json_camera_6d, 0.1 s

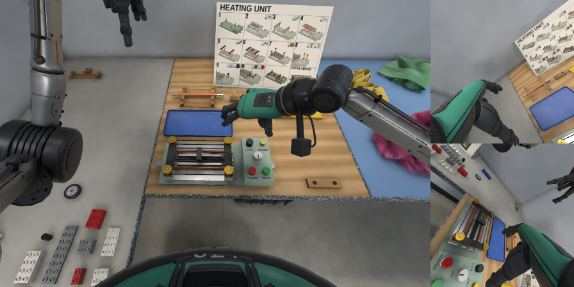R 82 -43 505, 1 31 95, -95 -29 11, 96, tips 15 -12 123, 23 106 124, 6 106 125, -10 40 66, -21 39 60. L -180 -260 436, 0 57 82, 0 82 -57, 96, tips 15 12 123, 23 -106 124, 6 -106 125, -10 -40 66, -21 -39 60. Base. Head 0 52. Camera 1363, 0 -57 -82
{"right": {"position": [0.082, -0.043, 0.505], "rotation": [-0.308, 0.904, -0.297, -0.951, -0.290, 0.105], "gripper": 0.096, "thumb": [0.015, -0.012, 0.123], "index": [0.023, 0.106, 0.124], "middle": [0.006, 0.106, 0.125], "ring": [-0.010, 0.040, 0.066], "little": [-0.021, 0.039, 0.060]}, "left": {"position": [-0.180, -0.260, 0.436], "rotation": [1.000, -0.001, 0.001, 0.002, 0.821, -0.571], "gripper": 0.096, "thumb": [0.015, 0.012, 0.123], "index": [0.023, -0.106, 0.124], "middle": [0.006, -0.106, 0.125], "ring": [-0.010, -0.040, 0.066], "little": [-0.021, -0.039, 0.060]}, "base": [0.000, 0.000, 0.000], "head": [-0.001, 0.909]}

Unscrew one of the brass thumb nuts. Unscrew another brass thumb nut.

{"right": {"position": [0.073, -0.013, 0.489], "rotation": [-0.293, 0.844, -0.449, -0.956, -0.259, 0.136], "gripper": 0.096, "thumb": [0.015, -0.012, 0.123], "index": [0.023, 0.106, 0.124], "middle": [0.005, 0.106, 0.125], "ring": [-0.010, 0.040, 0.067], "little": [-0.021, 0.039, 0.059]}, "left": {"position": [-0.180, -0.259, 0.436], "rotation": [1.000, -0.001, 0.001, 0.002, 0.821, -0.571], "gripper": 0.096, "thumb": [0.015, 0.012, 0.123], "index": [0.023, -0.106, 0.124], "middle": [0.006, -0.106, 0.125], "ring": [-0.010, -0.041, 0.066], "little": [-0.021, -0.039, 0.060]}, "base": [0.000, 0.000, 0.000], "head": [-0.001, 0.908]}
